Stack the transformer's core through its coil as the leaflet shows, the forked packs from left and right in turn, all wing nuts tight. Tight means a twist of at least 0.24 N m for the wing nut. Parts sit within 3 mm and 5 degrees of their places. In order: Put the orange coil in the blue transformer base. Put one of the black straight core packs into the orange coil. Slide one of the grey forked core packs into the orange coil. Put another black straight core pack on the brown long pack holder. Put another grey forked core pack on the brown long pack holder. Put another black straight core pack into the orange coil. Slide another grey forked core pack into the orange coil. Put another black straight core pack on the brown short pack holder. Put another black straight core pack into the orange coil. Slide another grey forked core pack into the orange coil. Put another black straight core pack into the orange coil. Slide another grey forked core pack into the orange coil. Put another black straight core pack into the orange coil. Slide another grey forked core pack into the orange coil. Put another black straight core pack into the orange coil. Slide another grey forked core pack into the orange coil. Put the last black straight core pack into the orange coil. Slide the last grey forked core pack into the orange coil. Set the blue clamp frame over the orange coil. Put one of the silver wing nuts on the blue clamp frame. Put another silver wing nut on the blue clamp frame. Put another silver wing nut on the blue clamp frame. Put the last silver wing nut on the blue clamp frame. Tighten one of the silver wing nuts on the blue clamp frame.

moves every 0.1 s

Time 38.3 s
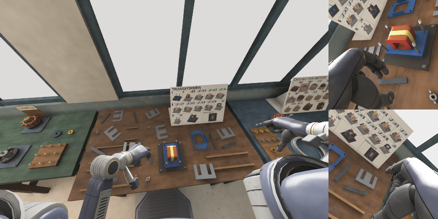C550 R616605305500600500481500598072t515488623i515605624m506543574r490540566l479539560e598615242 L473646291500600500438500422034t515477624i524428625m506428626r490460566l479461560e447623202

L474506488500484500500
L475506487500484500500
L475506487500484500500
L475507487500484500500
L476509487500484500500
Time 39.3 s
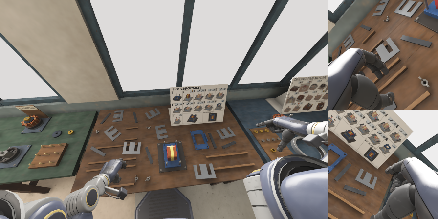C550 R616605305500600500481500598072t515488623i515605624m506543574r490540566l479539560e599615242 L447651278500600500495500400035t515478624i524428625m506428626r490460566l479461560e462601178

L476512490500486500500
L477520493500490500500
L480528496500494501500
L484530498
L487528498
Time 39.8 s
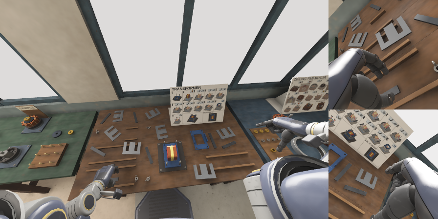C550 R616605305500600500481500598072t515488623i515605624m506543574r490540566l479539560e598615242 L436663275500600500508500400035t515478624i524428625m506428626r490460566l479461560e464600178

L491521499
L495513499
L498508499
hold
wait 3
L499504500
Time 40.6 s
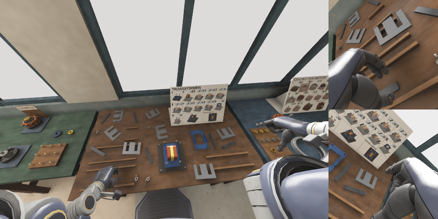C550 R616605305500600500481500598072t515488623i515605624m506543574r490540566l479539560e599615242 L435667275499600500508500400035t515478624i524428625m506428626r490460566l479461560e462601178

L499505500
hold
hold
L499506500t500499500i500501500m500501500
L499510500500500499500t500496500m500503499l500500499
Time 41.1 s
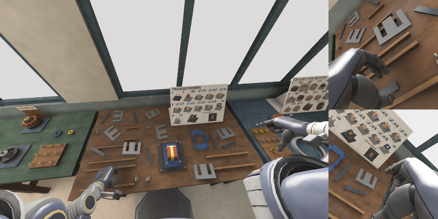C550 R616605305500600500481500598072t515488623i515605624m506543574r490540566l479539560e599615242 L434668275499600500508500400035t515478624i524428625m506428626r490460566l479461560e461602178

L498513499t500500501i500499500m500501499
L497514499t500500501i500501500e501503502
L498514499t500501500m500499500
L499513500i500501500l500500501
L499511500
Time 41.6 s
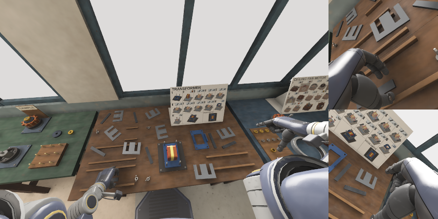C550 R616604305500600500481500598072t515488623i515605624m506543574r490540566l479539560e599614242 L434673275500600500508500400034t515479625i524429625m506429625r490460566l479461559e461603180

L499512499
Lt500498500
Lt500497500
hold
Lt500497500
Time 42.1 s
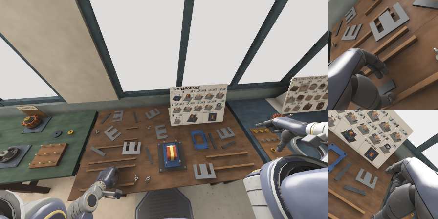C549 R615605305500600500481500598072t515488623i515605624m506543574r490540566l479539560e598615242 L433673275500600499508499400034t515479624i524429625m506429625r490460566l478461560e460604181

hold
L499512499t500496500
L499514499
L499502500500500500500
Lt500495501
Lt500498501
L500501500502500500500t500501500
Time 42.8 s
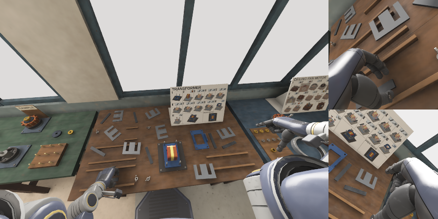C550 R615605305500600500481500598072t515488623i515605624m506543574r490540566l479539560e599615242 L434673275500600498509498400030t515475625i524429625m506429625r490460566l478461560e461604180

L500500499t500502499
hold
L499503499t500498500i500503500m500502500
L499503500t500497500i500501500m500501500l500500499
L499503501t501486497i499506498m500506498r500500498l501500498
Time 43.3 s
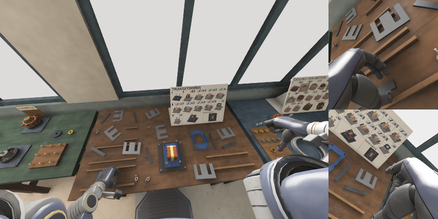C550 R616604305500600500481500598072t515488623i515605624m506543574r490540566l479539560e599614242 L434673275500600500509500400029t515474624i524431625m506430625r490460566l478461560e461603180

Lt500499500i500501500m500501500r499500500l501500500
L500503500t501490498i499506499m500505499r500500499l500500499
Lt499506502i501499502m500499502r500500501l500500501
Lt500497500i500501500m500502500
L499503500t499507502i501497501m500499501r500500501
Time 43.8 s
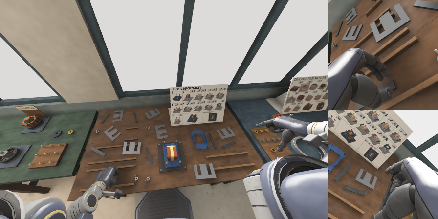C550 R616604305500600500481500598072t515488623i515605624m506543574r490540566l479539560e599614242 L434673276500600500509500400021t515469624i524434625m506433625r490460565l479461559e461604180

L499505500i500499500
L499507500
L500508500t500502500m500499500
L500507499
L499507499
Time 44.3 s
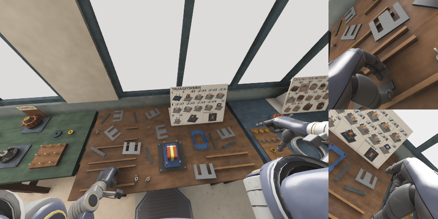C550 R616604305500600500481500598072t515488623i515605624m506543574r490540566l479539560e599615242 L434674276500600500509500400026t515473625i524433625m506433625r490460566l479461560e461604180

L499506499
L499506500
L499506500
hold
L500505499t500501500
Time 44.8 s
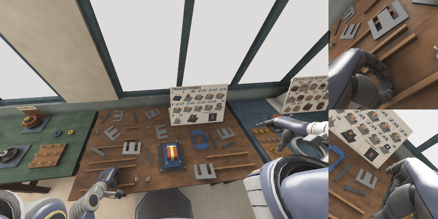C550 R616604305500600500481500598072t515488623i515605624m506543574r490540566l479539560e599615242 L434676276500600500509500400025t515473624i524433625m506433625r490460566l479461560e460605181

L500506499
L499506499t500502500
R499500499 L499500499
hold
L499502499t501503501
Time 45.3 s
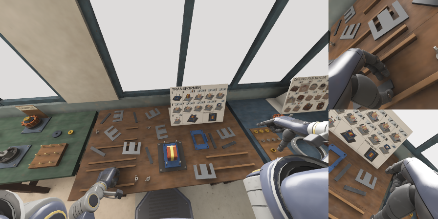C550 R616604305500600500482500598072t515488623i515605624m506543574r490540566l479539560e599614242 L434675275500600500509500400025t515473624i524433625m506433625r490460566l479461560e461604180

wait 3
Lt500503500
L499504500
L499505501
L499505501
L500505501
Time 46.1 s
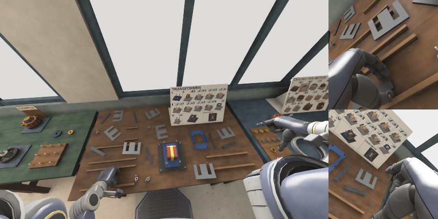C550 R616604305500600500481500598072t515488623i515605624m506543574r490540566l479539560e599614242 L434676276500600500509500400027t515474624i524433625m506433625r490460566l479461560e460605181

hold
L499504500
L499505499
L499505499
L499505499t500501500
R499500499 L499501499
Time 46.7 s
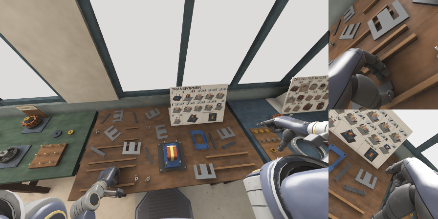C550 R616604305500600500481500598072t515488623i515605624m506543574r490540566l479539560e599614242 L434677277500600500509500400027t515475624i524433625m506433625r490460566l479461560e460605181

Lt500500501i500499500
R499502500
hold
Lt500499499
Lt500499499
Lt500493499i500505500m500505500
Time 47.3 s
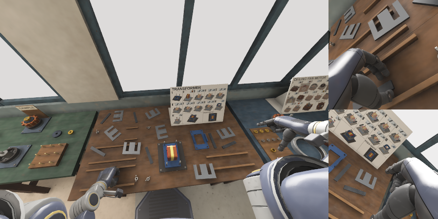C550 R616603305500600500481500598072t515488623i515605624m506543574r490540566l479539560e600614242 L434676276500600500509500400026t515474624i524432625m506433625r490460566l479461560e460605181

Lt500495500
Li500505500m500505500
Lt500497500i500505500m500505500
Lt500501500i500505500m500505500
Li500505500m500505500
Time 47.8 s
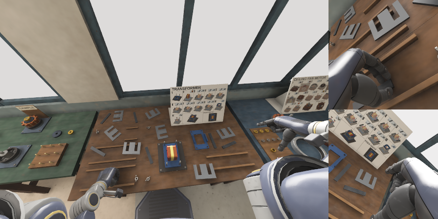C550 R616603305500600500481500598072t515488623i515605624m506543574r490540566l479539560e600614242 L434676276500600500509500400014t515470624i524440626m506441625r490460566l479461560e460605181

Lt499500500i500501500m500501500
Lt500491498i499503499m500502499r500500499l500500499
L499504500r500500498l500500498
Lt501492498i499503499m500503499
Lt501495499r500500498
Ll500499499
